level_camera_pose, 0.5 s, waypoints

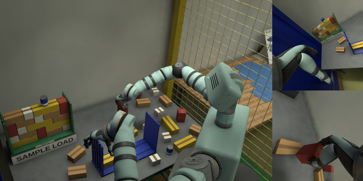R -24 1056 1326, 21 95 22, -77 2 63, 45, tips 13 11 104, 18 68 105, 3 68 105. L -92 788 727, 0 100 0, 91 0 -42, 81, tips 13 10 103, 18 -89 104, 3 -90 105. Base. Camera 1188, 3 58 82, 100 -5 0
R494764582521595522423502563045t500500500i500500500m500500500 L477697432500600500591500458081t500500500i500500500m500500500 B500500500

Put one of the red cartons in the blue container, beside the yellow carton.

R498763532529595512441508580030t501518497i500490499m500493499
